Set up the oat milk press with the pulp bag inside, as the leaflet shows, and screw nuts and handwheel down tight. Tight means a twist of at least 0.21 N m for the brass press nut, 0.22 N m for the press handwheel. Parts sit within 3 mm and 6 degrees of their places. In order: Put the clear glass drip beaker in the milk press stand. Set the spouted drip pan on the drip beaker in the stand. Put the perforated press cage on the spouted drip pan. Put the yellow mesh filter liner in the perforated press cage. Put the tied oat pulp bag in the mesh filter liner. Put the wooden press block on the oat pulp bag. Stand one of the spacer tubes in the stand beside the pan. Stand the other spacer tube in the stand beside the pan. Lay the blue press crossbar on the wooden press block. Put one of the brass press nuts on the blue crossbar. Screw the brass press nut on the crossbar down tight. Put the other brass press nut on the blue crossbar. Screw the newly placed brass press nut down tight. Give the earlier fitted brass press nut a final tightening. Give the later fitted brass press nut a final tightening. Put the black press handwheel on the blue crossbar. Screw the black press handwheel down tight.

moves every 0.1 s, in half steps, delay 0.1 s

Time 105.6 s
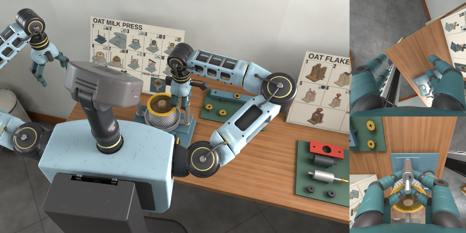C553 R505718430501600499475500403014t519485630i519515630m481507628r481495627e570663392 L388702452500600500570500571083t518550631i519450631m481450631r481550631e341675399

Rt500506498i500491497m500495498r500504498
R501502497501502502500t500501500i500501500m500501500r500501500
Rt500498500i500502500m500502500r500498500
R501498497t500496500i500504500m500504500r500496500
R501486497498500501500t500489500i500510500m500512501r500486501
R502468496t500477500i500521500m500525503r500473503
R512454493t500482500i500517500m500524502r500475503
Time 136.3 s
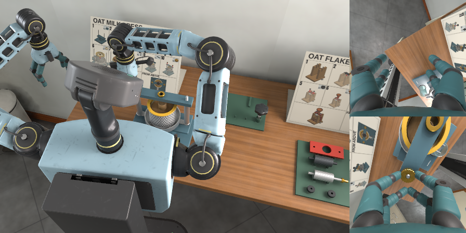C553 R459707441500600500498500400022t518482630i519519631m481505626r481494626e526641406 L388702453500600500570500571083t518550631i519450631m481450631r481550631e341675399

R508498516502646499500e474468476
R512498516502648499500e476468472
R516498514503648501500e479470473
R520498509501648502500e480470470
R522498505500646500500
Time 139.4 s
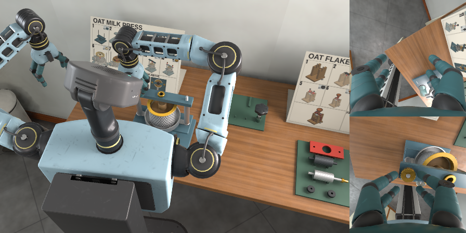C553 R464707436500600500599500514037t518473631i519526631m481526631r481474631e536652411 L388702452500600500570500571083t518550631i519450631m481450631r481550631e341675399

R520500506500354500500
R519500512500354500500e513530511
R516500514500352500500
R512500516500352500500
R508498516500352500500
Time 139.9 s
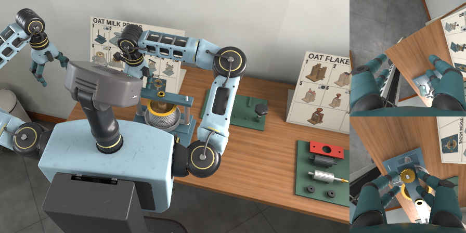C553 R467707439500600500537500593037t518473631i519526631m481526631r481474631e539659413 L388702453500600500570500571083t518550631i519450631m481450631r481550631e341675399

R505500520500354500500
R500500519500354500500e491526512
R496500516500360500500e487518510
R496500512500400500500e488512507
R498498504500444500500
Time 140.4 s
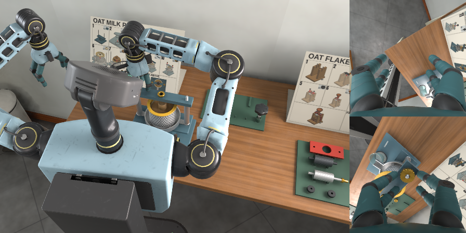C553 R467707443500600500443500582037t518473631i519526631m481526631r481474631e537664416 L388702453500600500570500571083t518550631i519450631m481450631r481550631e341675399

hold
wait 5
R503500498
hold
hold
Rt500511500i500488500m500488500r500511500
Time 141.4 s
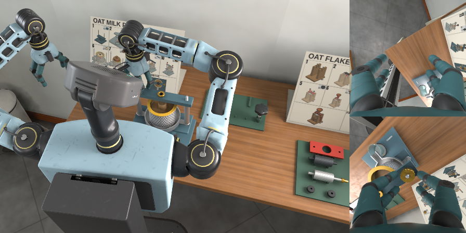C553 R467707444500600500436500577037t518473631i519526631m481526631r481474631e537664416 L388702453500600500570500571083t518550631i519450631m481450631r481550631e341675399

R502500496
R502500496501502502500t500508500i500492500m500492500r500508500
R504498495503510501500t500503498i500492497m500495498r500506498
R506500491500548500500t500510495i500481491m500486493r500514493
R508500486500590500500t500517492i500471485m500477487r500523487
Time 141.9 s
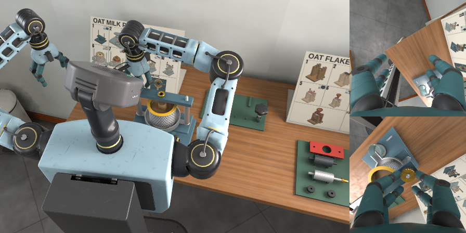C553 R467707443500600500439500579024t518480631i519521632m481515630r481485630e538664416 L388702453500600500570500571083t518550631i519450631m481450631r481550631e341675399

R508498479500624500500m500481490r500519490
R506498475500640500500t500519493i500471487m500486493r500514493e507474489
R501498474500646500500e504470488
R496498474500648500500e500470488
R493498476500648500500e495470489
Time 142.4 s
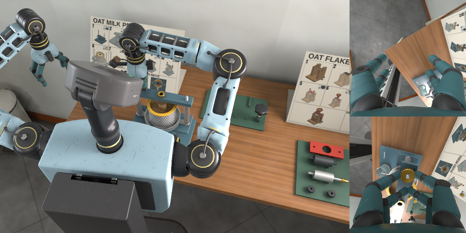C553 R468707440500600500523500597022t518481630i519519631m481505626r481494626e539659413 L388702453500600500570500571083t518550631i519450631m481450631r481550631e341675399

R488498480498646501500e491470489
R485498483501646502500i500470485
R483498487501648502500
R481498493501648502500
R481498495500648500500
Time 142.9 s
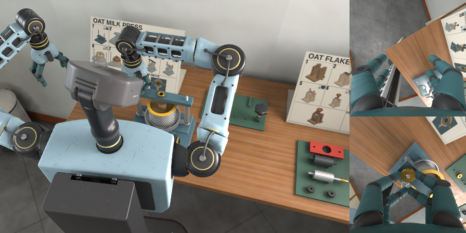C553 R465708437500600500596500529022t518481630i519519631m481505626r481494626e537653411 L388702453500600500570500571083t518550631i519450631m481450631r481550631e341675399

R481498500500646500500e471466487
R482498504500646500500e470464485
R485498509501648502500e472464484
R487498513501648502500e470468485
R490498515501648502500
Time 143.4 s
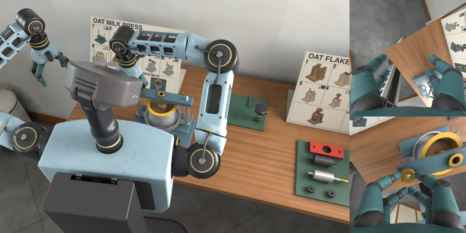C553 R460708438500600500573500432022t518481630i519519631m481505626r481494626e531646408 L388702453500600500570500571083t518550631i519450631m481450631r481550631e341675399

R494498518500646500500
R500498519500646500500
R504498518500648500500
R509498518502648499500e475470478
R512498516502648499500e475468475
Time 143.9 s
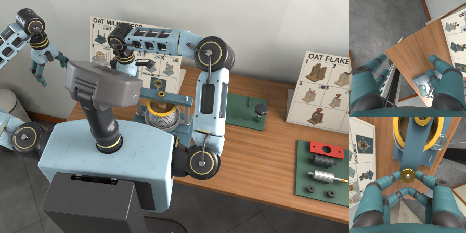C553 R459708442500600500477500403022t518481630i519519631m481505626r481494626e526640405 L388702453500600500570500571083t518550631i519450631m481450631r481550631e341675399

R516498514502646499500e476468472
R520498509500646500500e478470471
R522498505500646500500
R523498503500640500500
R517498501502602499500
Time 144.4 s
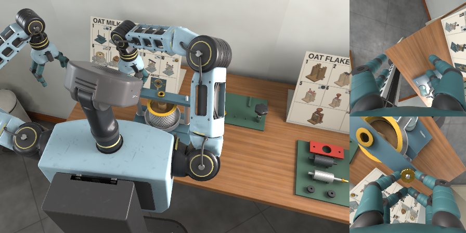C553 R462708445500600500404500471022t518481630i519519631m481505626r481494626e521633399 L388702453500600500570500571083t518550631i519450631m481450631r481550631e341675399

R511498498
hold
R503498498500504500500
hold
hold
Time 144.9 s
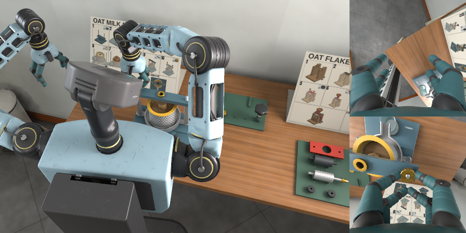C553 R464708445500600500400500505022t518481630i519519631m481505626r481494626e520632397 L388702453500600500570500571083t518550631i519450631m481450631r481550631e341675399

Rt500509497i500484494m500493497r500507497
R501498497500492500500t499500500i500499500m500501500r500501500
R495498496500452500500t500498500i500502500m500502500r500498500
R488498496500408500500t500496500i500504500m500504500r500496500
R483500492500374500500t501493500i500506500m500511502r500489502
R484500489500358500500i500506499m500514503r500486503
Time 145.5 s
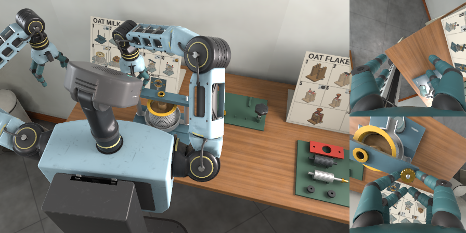C553 R462707445500600500406500466031t518477630i519524631m481510627r481490627e522635400 L388702452500600500570500571083t518550631i519450631m481450631r481550631e341675399

R485500483500354500500t500498501i500503500m500513504r500487504
R489500481500354500500m500510503r500490503
R492498479501354502500t500501500i500499500e519528524
R495498477500354500500r500496501e520526521
R499498475500352500500m500502500e521526520
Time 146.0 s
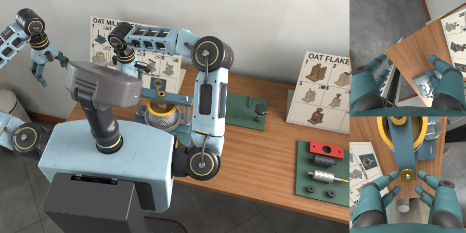C553 R459707442500600500482500402036t518474631i519526631m481524631r481476631e526641405 L388702453500600500570500571083t518550631i519450631m481450631r481550631e341675399

R503500475500352500500e524530520
R510500478500352500500r500499500e528532518
R514500480500354500500e529534517
R517500482500354500500e528534516
R518500484500354500500e528534516
